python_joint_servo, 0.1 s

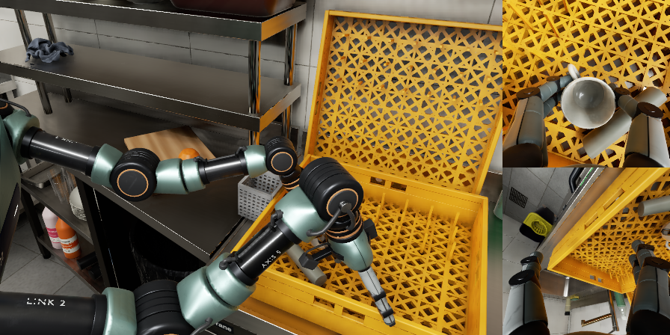R joints 57 0 75 0 -109 -90, 704 -237 1049, 38 0 -93, 0 100 0, 126, tips 0 -75 146, 12 74 147, -12 74 147. L joints 61 -17 40 -2 -72 73, 771 12 946, 46 -22 -86, -50 -87 -5, 51, tips 0 39 146, 12 -26 146, -12 -33 147. Torso joints 682. Camera 371 -637 1584, 26 81 -53, 95 -31 0
right.servo_j([0.992, -0.005, 1.308, -0.008, -1.906, -1.571])
right.gripper.move(0.126)
right.move_thumb(0.000, -0.075, 0.146)
right.move_index(0.012, 0.074, 0.147)
right.move_middle(-0.012, 0.074, 0.147)
left.servo_j([1.070, -0.303, 0.700, -0.037, -1.255, 1.267])
left.gripper.move(0.051)
left.move_thumb(0.000, 0.039, 0.146)
left.move_index(0.012, -0.026, 0.146)
left.move_middle(-0.012, -0.033, 0.147)
torso.move(0.682)

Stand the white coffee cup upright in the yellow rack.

right.servo_j([0.991, -0.005, 1.309, -0.008, -1.906, -1.571])
left.servo_j([1.073, -0.301, 0.672, -0.036, -1.229, 1.265])
left.gripper.move(0.036)
left.move_thumb(0.000, 0.035, 0.145)
left.move_middle(-0.012, -0.025, 0.146)
